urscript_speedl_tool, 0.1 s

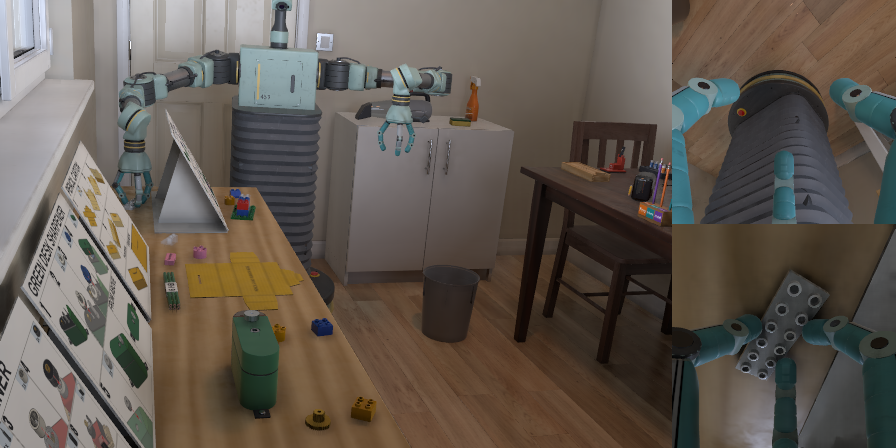R -545 583 2026, 0 100 0, 100 0 -8, 34, tips 0 -28 146, 19 13 145, -20 14 145. L 237 442 2396, 0 100 0, 2 0 -100, 76, tips 0 46 147, 39 -23 147, -40 -23 146. Base. Camera 598, 2 29 96, 100 -7 0

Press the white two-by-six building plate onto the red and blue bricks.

speedl(in_tool([0.000, 0.000, 0.000, 0.00, 0.00, 0.00]), a=5) # right
rq_move(191) # right
set_thumb([0.000, -0.060, 0.015]) # right
set_index([0.029, 0.040, 0.008]) # right
set_middle([-0.029, 0.040, 0.010]) # right
speedl(in_tool([0.000, 0.000, 0.000, 0.00, 0.00, 0.00]), a=5) # left
rq_move(118) # left
set_thumb([0.000, 0.000, 0.000]) # left
set_index([0.000, 0.000, 0.000]) # left
set_middle([0.000, 0.000, 0.000]) # left
set_base([0.000, 0.000, 0.00])
